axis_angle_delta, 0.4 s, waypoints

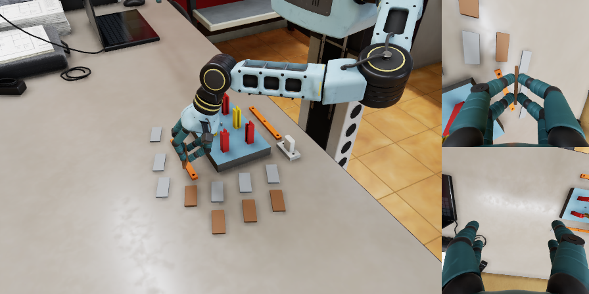R 382 -360 313, 0 0 -100, 0 100 0, 112, tips 19 -66 131, 19 66 131, -19 66 131, -19 -66 131. L 570 109 101, 32 -20 -93, 84 -39 37, 1, tips 19 10 130, 19 -7 131, -19 -8 131, -19 9 131. Camera 869 690 680, -42 -62 -66, -82 58 -2

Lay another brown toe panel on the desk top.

right position: 0.0 0.0 0.0; thumb: 0.0 0.0 0.0; ring: 0.0 0.0 0.0
left position: 9.3 5.0 -4.0; rotation: -0.30 -0.77 -0.56 13.0; gripper: 0.0; thumb: 0.0 -0.9 -0.4; index: 0.0 1.5 -0.8; middle: 0.0 1.5 -0.8; ring: 0.0 -1.5 -0.7
